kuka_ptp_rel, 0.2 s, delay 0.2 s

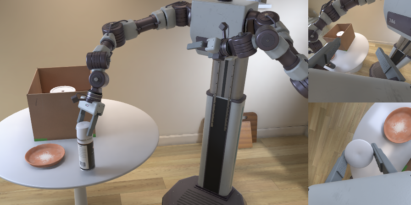R joints 76 35 -91 65 -55 -21 -58, 691 -292 206, 42 -5 -91, -13 -99 -1, 63. L joints 57 45 -30 126 -66 40 -131, 345 40 534, -34 -88 -33, -79 46 -40, 104. Torso joints 854. Camera 1520 605 905, -75 -50 -42, -56 83 3

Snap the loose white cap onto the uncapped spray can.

R: PTP_REL {A1 -0.60, A2 -3.29, A3 -0.90, A4 -7.00, A5 1.86, A6 2.64, A7 -3.01}
R: GRIP(50.4)
L: PTP_REL {A1 -0.01, A2 0.01, A3 0.02, A4 0.05, A5 0.02, A6 -0.02, A7 0.05}
